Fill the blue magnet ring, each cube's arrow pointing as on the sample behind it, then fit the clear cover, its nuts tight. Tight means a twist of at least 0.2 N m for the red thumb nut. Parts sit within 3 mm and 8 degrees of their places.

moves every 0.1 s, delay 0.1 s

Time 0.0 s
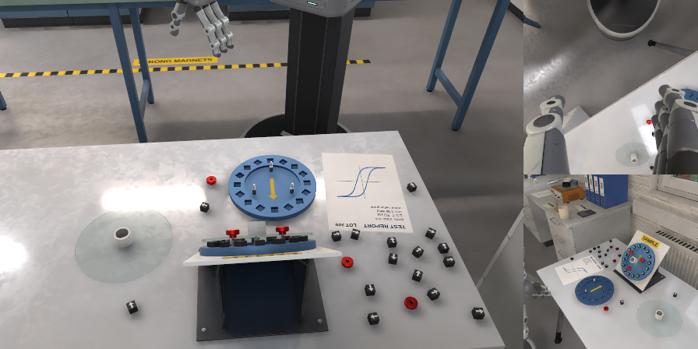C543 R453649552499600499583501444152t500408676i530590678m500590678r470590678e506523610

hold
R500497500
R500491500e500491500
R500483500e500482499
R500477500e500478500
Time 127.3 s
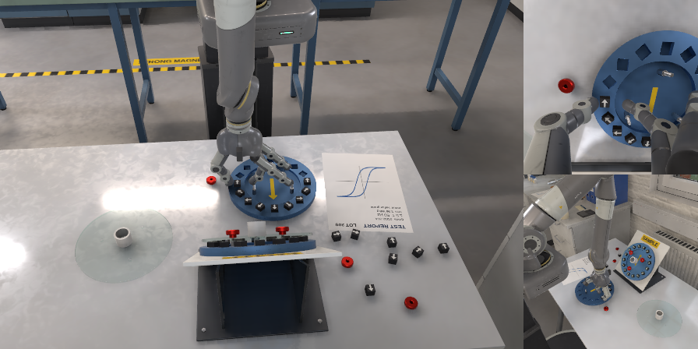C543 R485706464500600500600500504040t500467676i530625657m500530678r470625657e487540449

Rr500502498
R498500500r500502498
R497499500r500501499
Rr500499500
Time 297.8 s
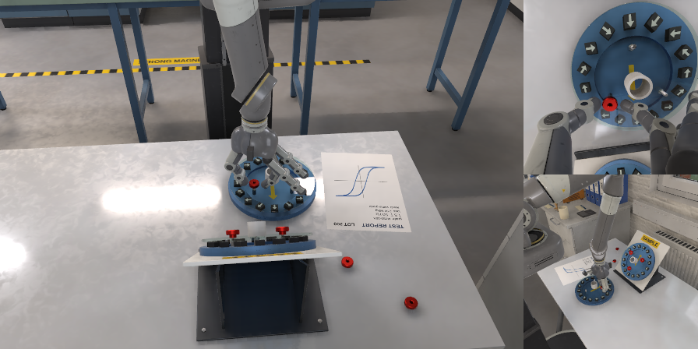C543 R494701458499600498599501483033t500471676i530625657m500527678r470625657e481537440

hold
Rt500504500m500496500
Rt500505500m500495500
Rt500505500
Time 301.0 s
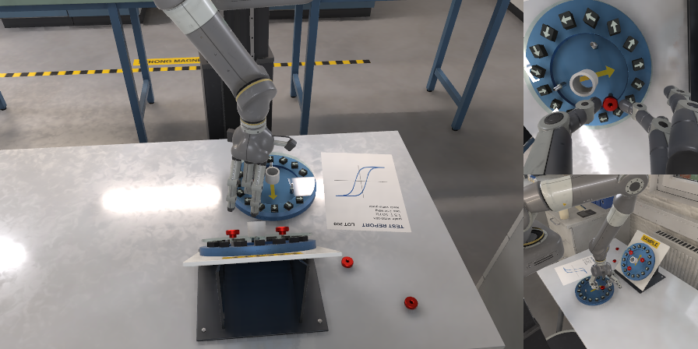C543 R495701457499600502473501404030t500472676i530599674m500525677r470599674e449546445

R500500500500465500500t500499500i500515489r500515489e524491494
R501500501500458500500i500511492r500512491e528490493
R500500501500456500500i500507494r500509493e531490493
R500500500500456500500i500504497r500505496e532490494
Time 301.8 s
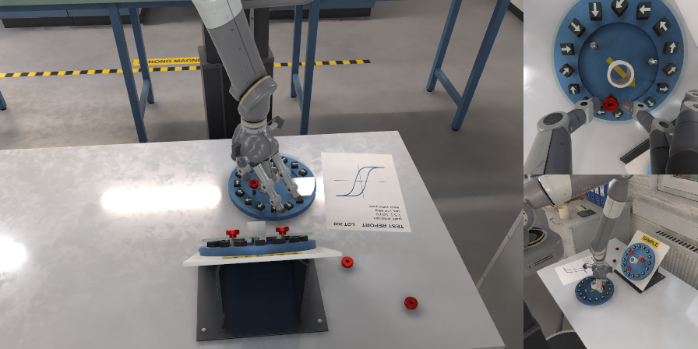C543 R494701458498600500575501434033t500471676i530623659m500527678r470624657e471539440

R500499501500461500500e525495499
R500499501500476500500
R500500500
hold
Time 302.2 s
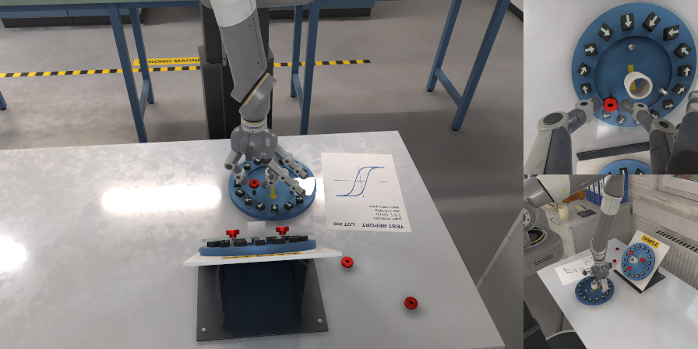C543 R494701458499600499598501483033t500471676i530625657m500527678r470624657e480537440

hold
Rt500504500m500495500
Rt500505500
Rm500495500
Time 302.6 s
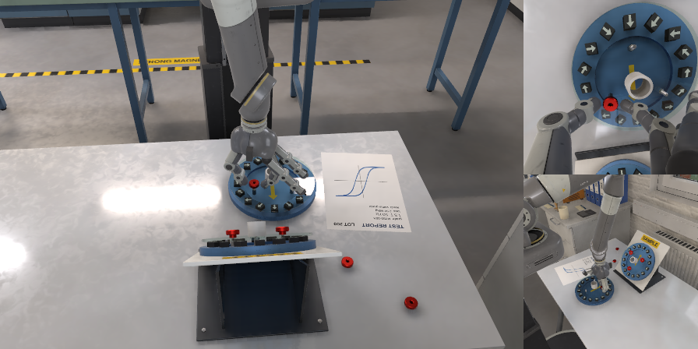C543 R494701458499600499599501483032t500471676i530625657m500526678r470624657e480537440

Rm500496499
Rt500507498i500495504m500488496r500497503
Rt500512496i500493506m500481493r500493506
R500500500500503500500t500510496i500493506m500484494r500493506
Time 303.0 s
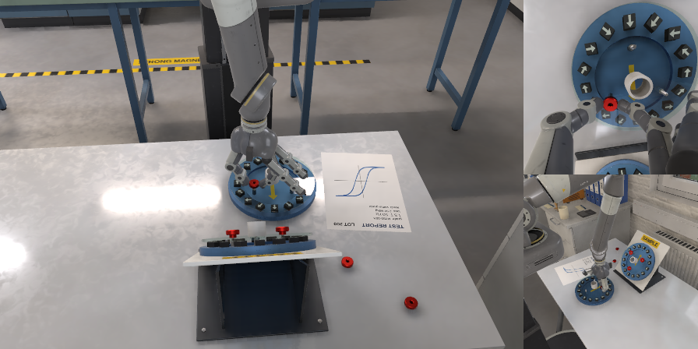C543 R494701458499600499598501483022t500475676i530622659m500521678r470623658e480537440

R500500500500518500500t500509497i500492506m500486495r500492506
R500500500500535500500t500507498i500492506m500488496r500492506
R500500500500542500500i500492506m500489497r500492506e473505502
R500500500500543500500t500506498i500492505m500490497r500492505e470507503
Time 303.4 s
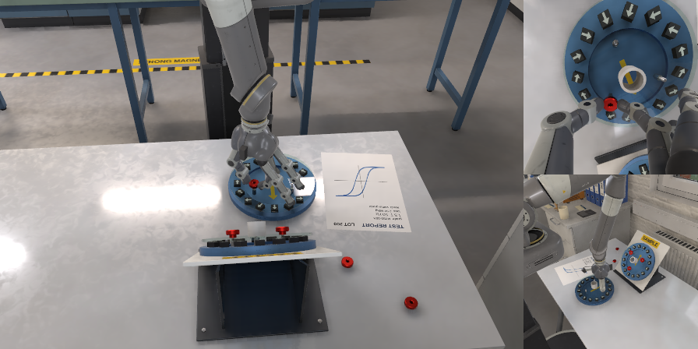C543 R494701458498600499586501449021t500476675i530613666m500521678r470613666e476538440

R500500500500543500500i500492505m500491497r500492505e469508503
R500500500500544500500t500505498i500492505m500492497e468509504
R500501500500543500500t500505499i500492505r500494504e467511506
R500501500500543500500i500494503m500492498
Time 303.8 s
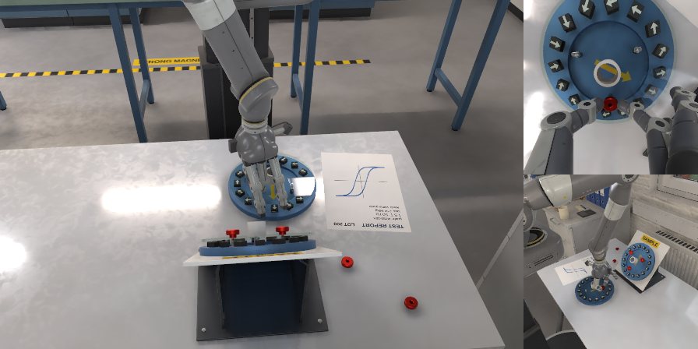C543 R495701457498600501535501406022t500476675i530604672m500521678r470605672e463541441

R499500500500543500500i500497501r500497502
R499500500499540499500t500506498i500499500m500490497r500500499e468513508
R499501500499524499500i500497501m500491497r500501499e477510506
R500501500500508500500t500504499m500493498r500500499e491505503
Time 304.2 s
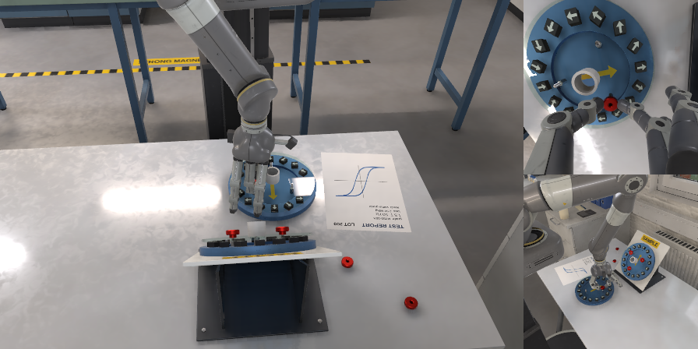C543 R495701457499600501475501403022t500476676i530599674m500521678r470601674e450546444

Ri500499500m500494498r500498501e498501501
R500500500t500503499i500503498r500499500
Rt500502499m500496499
Rt500501500i500501500m500498500
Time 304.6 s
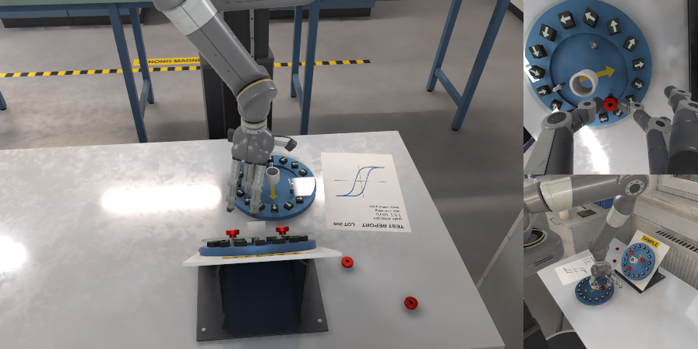C543 R495701457498600502472501404022t500476676i530598674m500521678r470600674e448547445

Rt500499500i500498501m500501500r500501500
Rt500498500i500497502m500502500
Rt500497500m500503500
Rt500496500m500504500
Rt500497500i500503498r500503498
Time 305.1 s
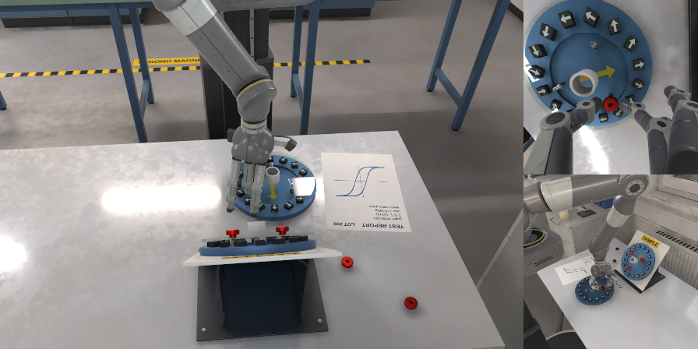C543 R495701457498600502473501404027t500473676i530597675m500524678r470602673e448547445

Ri500515491r500512492
Ri500519489r500515490
Ri500519487m500501500r500516489
R500500500500497500500i500513490r500512491
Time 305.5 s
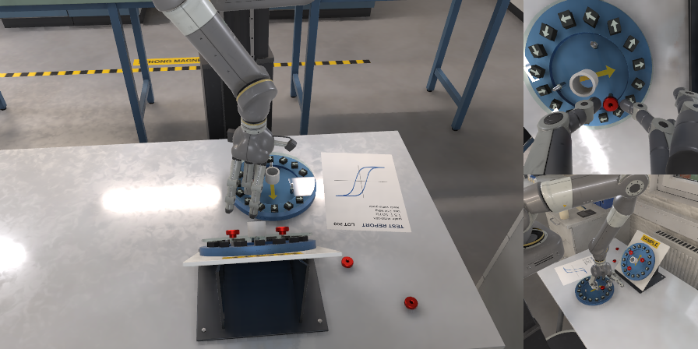C543 R495701457498600502473501404032t500471676i530612667m500527678r470613666e448547445

R500500500500481500500i500509493r500508493
R500499500500465500500i500506495r500505496
R501499500500458500500e528488493
R501500500500456500500e528490494
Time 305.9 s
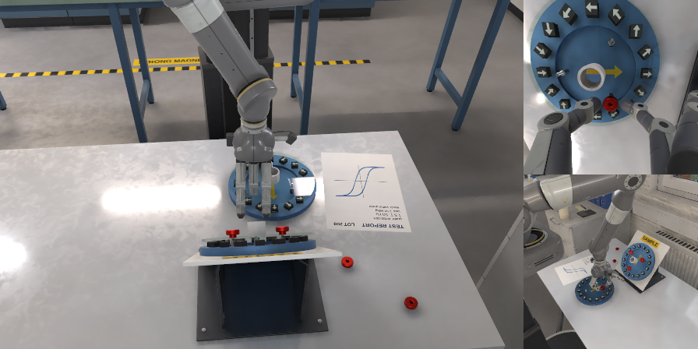C543 R495701457498600501509501400033t500471676i530624658m500527678r470624657e454544443

R500500501500457500500i500505496e531490494
R500499500500457500500i500505496e532490495
R500499500500457500500e531491496
R500500500500457501500e530493497
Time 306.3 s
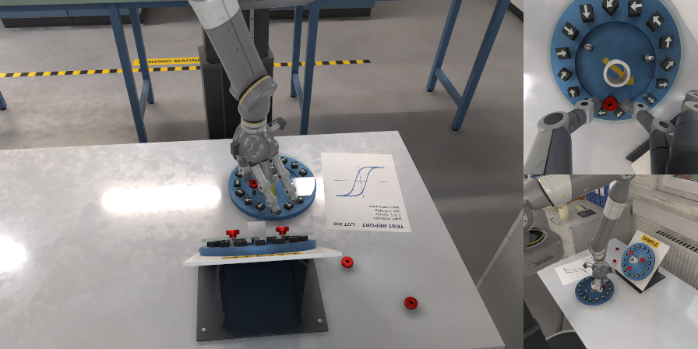C543 R495701458499600499569500428033t500471676i530623658m500527678r470624657e467540441

R500500500500457501500i500501499
R500500500500460500500
R499499500500476500500
hold
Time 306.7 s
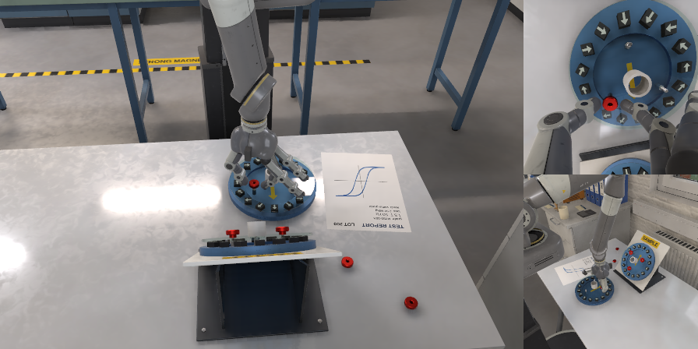C543 R494701458499600498598501481033t500471676i530624657m500527678r470624657e478537440

R500500500
R500500500500500500500
hold
R500500500
